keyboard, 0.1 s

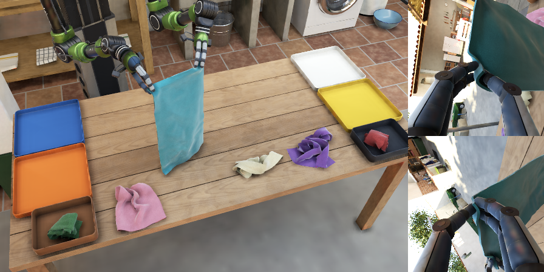R -198 915 1062, 60 57 -56, -25 80 55, 0, tips 0 -7 147, 12 6 148, -12 5 148. L -24 916 1201, -7 25 -96, -21 94 26, 0, tips 0 8 147, 12 -4 148, -12 -6 148. Base. Camera 1393, 0 74 67, 100 0 0

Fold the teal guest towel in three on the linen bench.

R> a7 f7 w9 L> a7 f7 w9
